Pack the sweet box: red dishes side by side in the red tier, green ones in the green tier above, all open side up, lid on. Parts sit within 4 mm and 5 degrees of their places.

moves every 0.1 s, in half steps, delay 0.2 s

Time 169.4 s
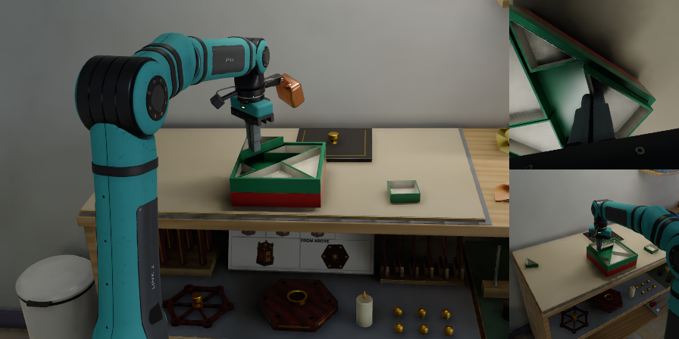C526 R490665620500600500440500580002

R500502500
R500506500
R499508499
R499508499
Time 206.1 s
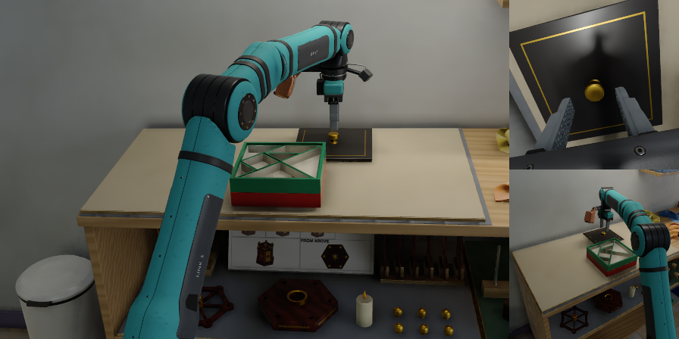C526 R543670664500600500485500401052

hold
hold
R497502500
R496510498
R494522500
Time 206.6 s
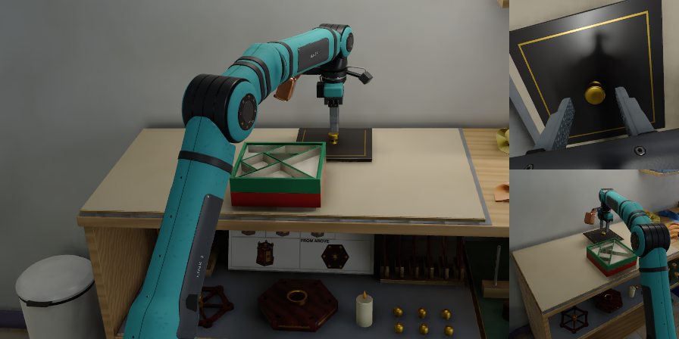C526 R543671664500600500485500401052

R494532497
R496538498
R496536498
R496530498
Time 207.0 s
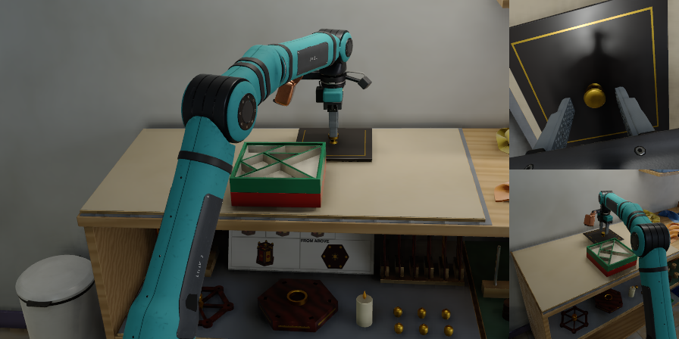C526 R542677664500600500485500401052

R497520500
hold
hold
hold
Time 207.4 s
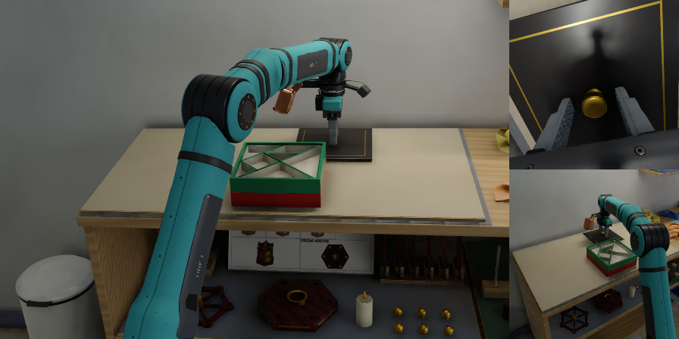C526 R542681664500600500485500401052

hold
R499498499500500500460
R499498499500500500460
R499498499500500500460
R499496499500500500470
hold
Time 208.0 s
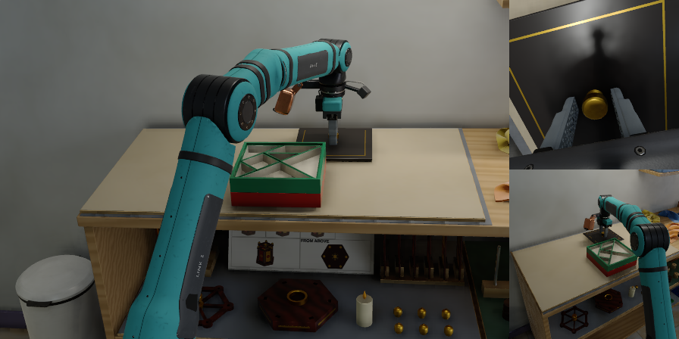C526 R542681664500600500485500401027

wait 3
R500488497
R500478497
R500460497
R500442497
R499420499
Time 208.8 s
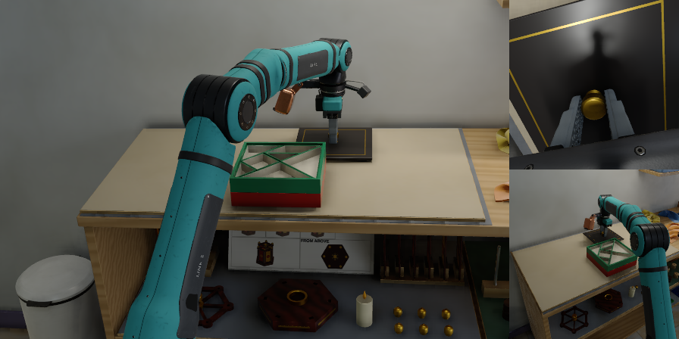C526 R542680664500600500485500401027

R496404496
R488398484
R479404465
R463430439
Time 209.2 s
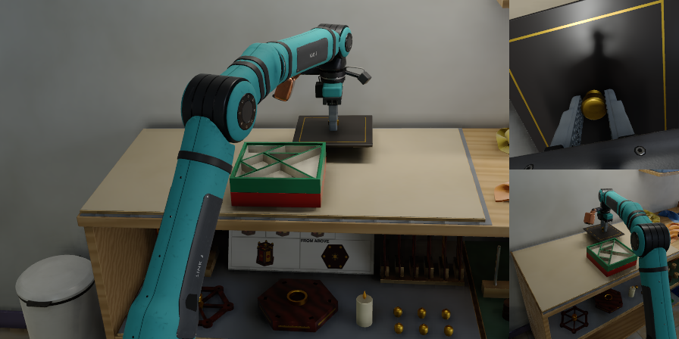C526 R542667664500600500485500401027

R448456417
R434478403
R429488397
R428492395
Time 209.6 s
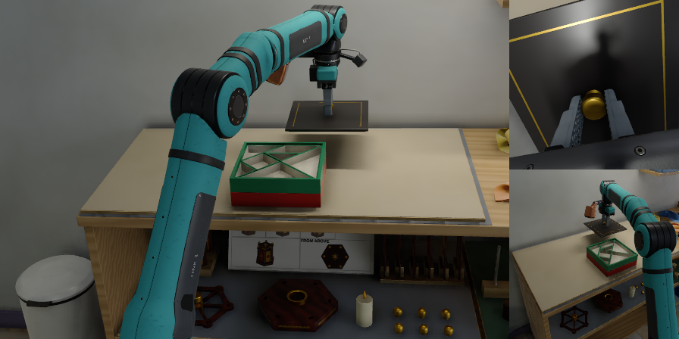C526 R534657652500600500485500401027

R428492395
R429494397
R430496395
R432498394
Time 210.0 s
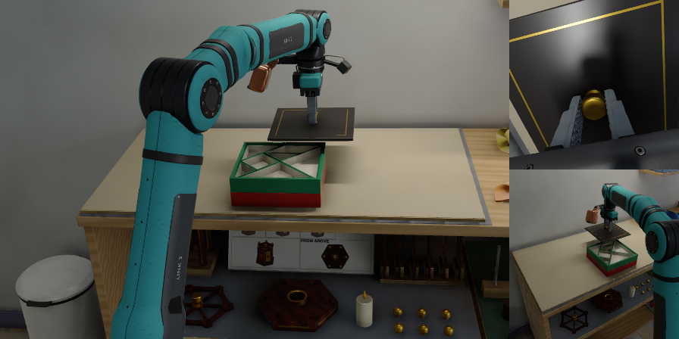C526 R522656635500600500485500401027

R433496396
R436496401
R440498411
R452508430
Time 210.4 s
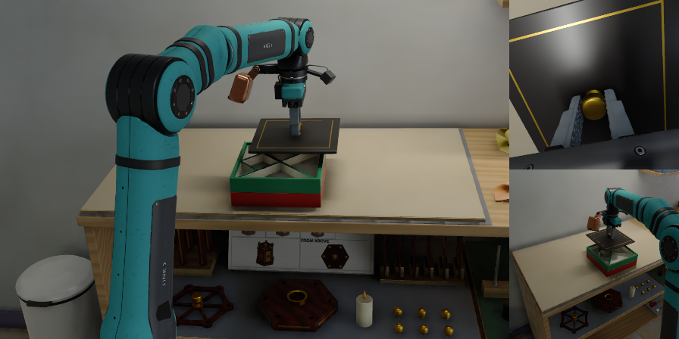C526 R513656621500600500485500401027

R465516448
R480522470
R489518485
R495512494
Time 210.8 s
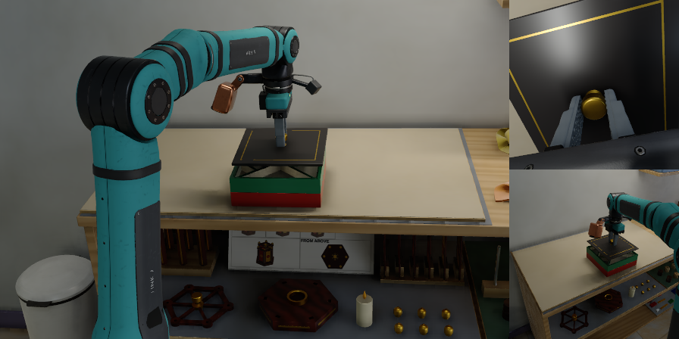C526 R505659610500600500485500401027

hold
hold
hold
hold
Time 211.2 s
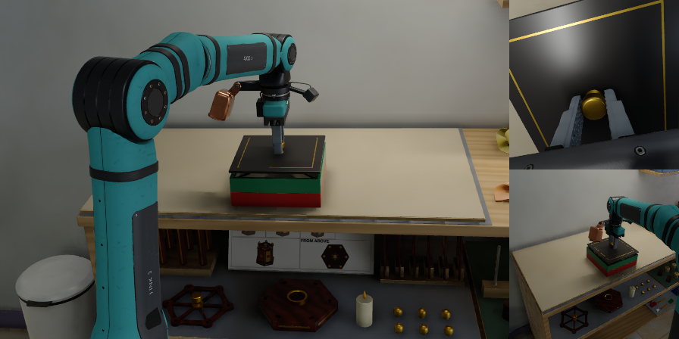C526 R505661609500600500485500401027

hold
R501498499
R500502500
R500504500
R500504500
R499502499
hold
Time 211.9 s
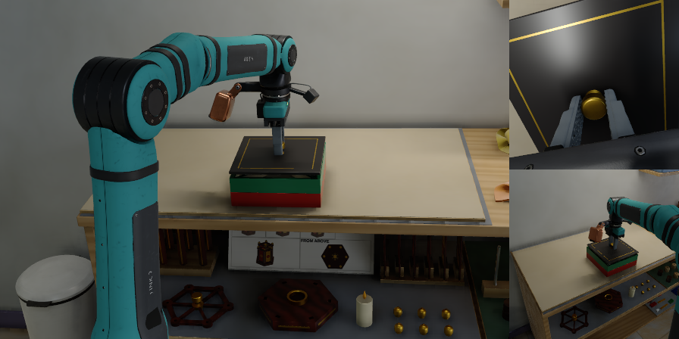C526 R505662609500600500485500401027

hold
hold
R499498499
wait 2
R499500499
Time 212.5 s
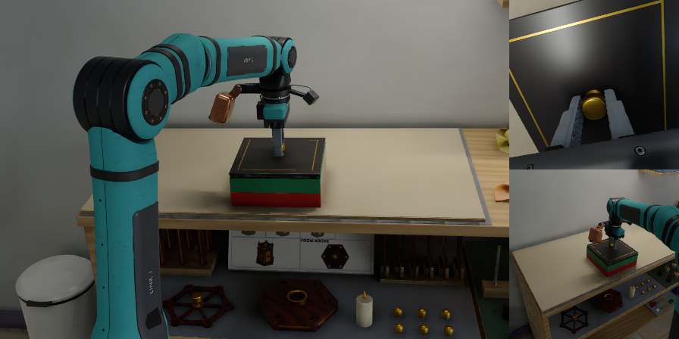C526 R505663609500600500485500401027

R499500499
R499502499
R499504499
R499504499
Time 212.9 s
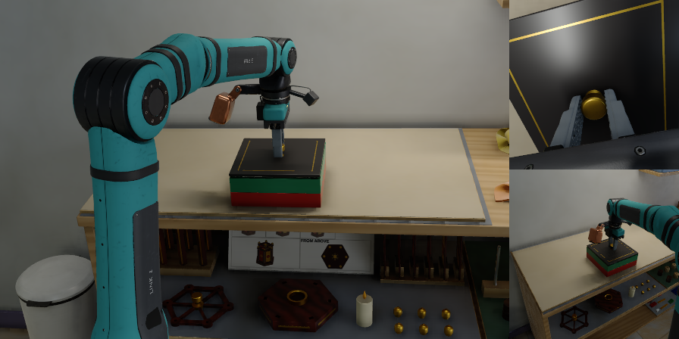C526 R505663609500600500485500401027

R499504499
R499504499
R500504497
hold
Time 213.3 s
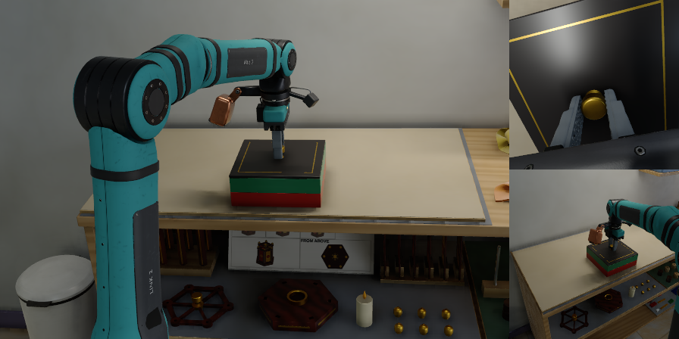C526 R504664609500600500485500401027

hold
hold
R499506499
R500508500
R500510500
hold
hold
R500506500
R499502499
R499498499
R499496499
R499494499
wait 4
R499498499500500500529
hold
hold
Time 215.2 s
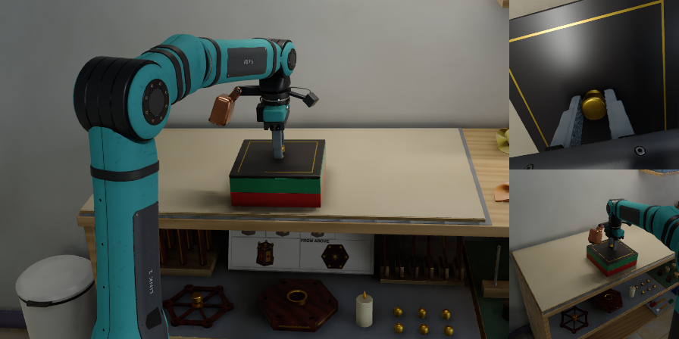C526 R504664609500600500485500401027

hold
hold
hold
R501488499
R501476499500500500504
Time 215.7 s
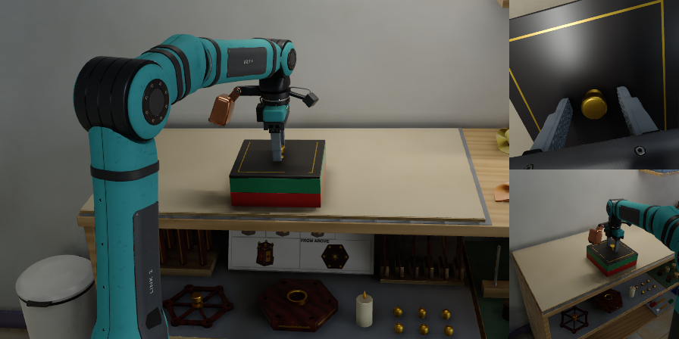C526 R504664609500600500485500401056

R503454497
R509440495
R537442493
R571456489500500500503
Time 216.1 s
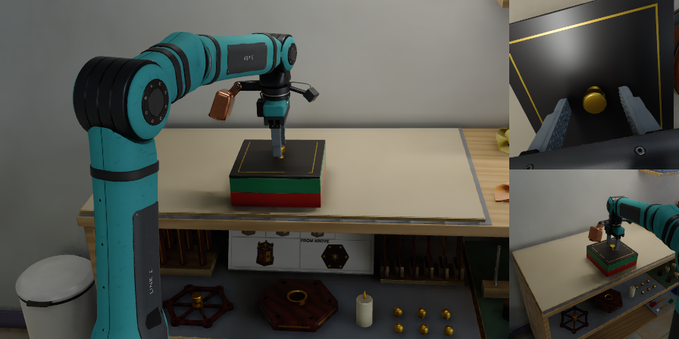C526 R505658609500600500485500401060

R600480484
R615494480500500500503
R624500478
R625502477501500499503
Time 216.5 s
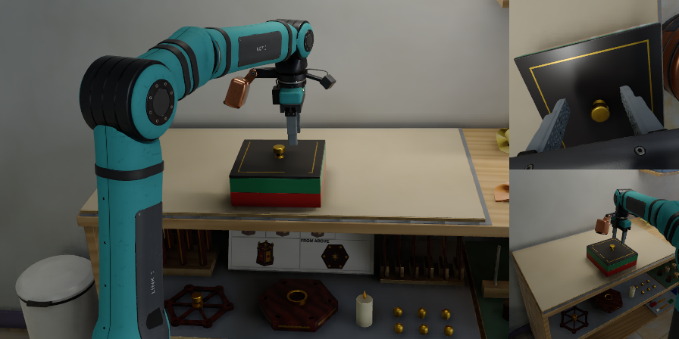C526 R519653607500600500485500401066

R621504478
R611506479
R595506482
R578502485
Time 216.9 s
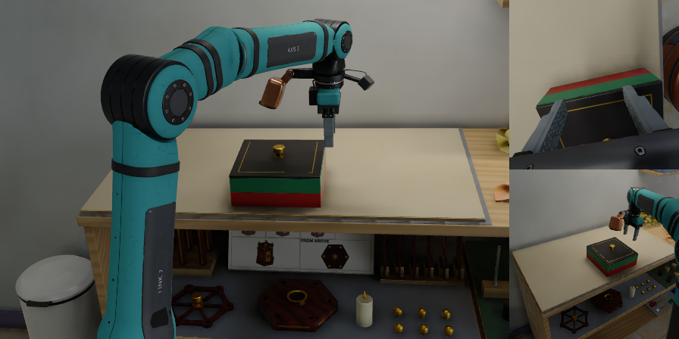C526 R539654604499600501485500401069

R557500488
R537498493499500499504
R520496495
hold
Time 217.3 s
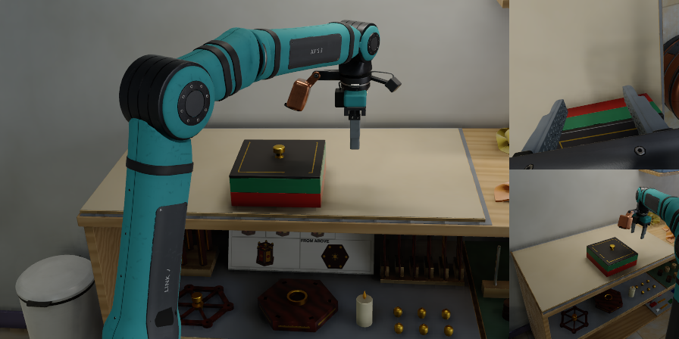C526 R550655602500600500485500401070

R501496499500500500497
hold
hold
hold
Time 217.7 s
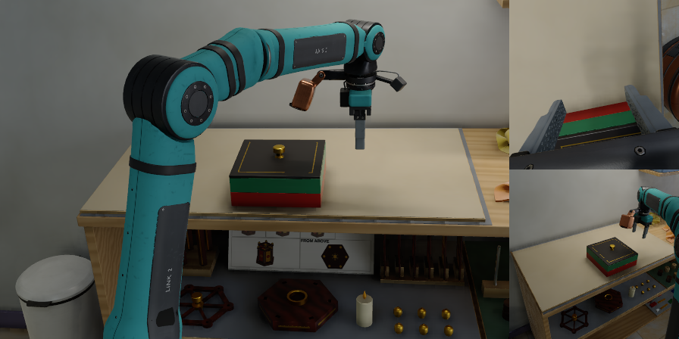C526 R551655601500600500485500401070

R497498500
hold
hold
hold
hold
R496498498
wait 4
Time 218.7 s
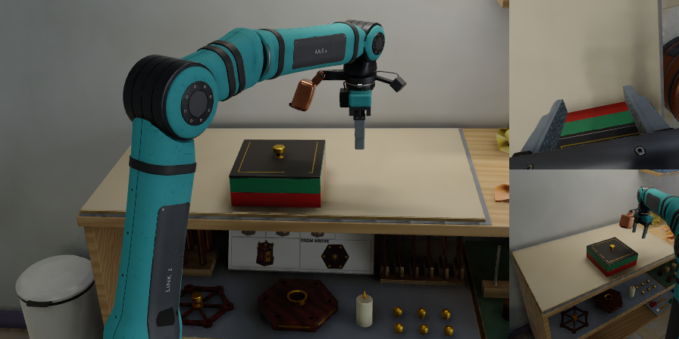C526 R551655602500600500485500401070

hold
hold
hold
hold
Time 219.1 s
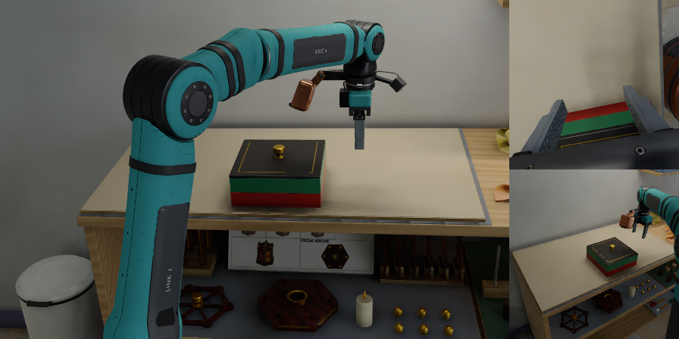C526 R551655602500600500485500401070

hold
hold
hold
hold
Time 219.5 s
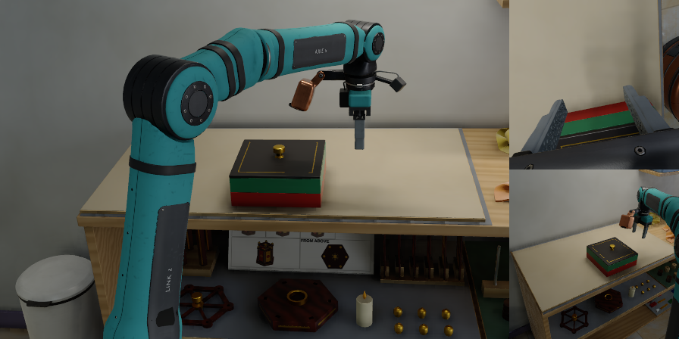C526 R551655602500600500485500401070

done
